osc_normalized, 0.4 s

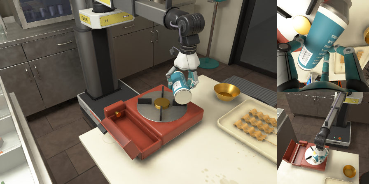R 937 -132 170, 0 1 -100, 60 80 1, 49, tips 0 -55 146, 9 19 141, -10 19 140. Camera 1392 -685 623, -67 48 -57, 60 80 -4

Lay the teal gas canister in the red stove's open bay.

[-0.007, -0.646, 0.000, 0.004, 0.003, 0.472, 0.51, 0.000, 0.000, 0.000, 0.000, 0.000, 0.000, 0.000, 0.000, 0.000]
